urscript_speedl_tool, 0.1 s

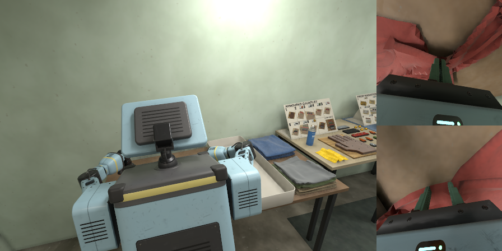R 14 891 995, 0 100 0, -93 0 -37, 42. L -481 826 1031, 2 100 5, -89 0 46, 4. Base. Camera 906, -4 40 92, 100 9 0

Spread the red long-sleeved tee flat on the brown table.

speedl(in_tool([0.000, 0.000, 0.000, 0.00, 0.00, 0.00]), a=5) # right
rq_move(169) # right
speedl(in_tool([0.000, 0.000, 0.000, 0.00, 0.00, 0.00]), a=5) # left
rq_move(253) # left
set_base([0.000, 0.000, 0.00])
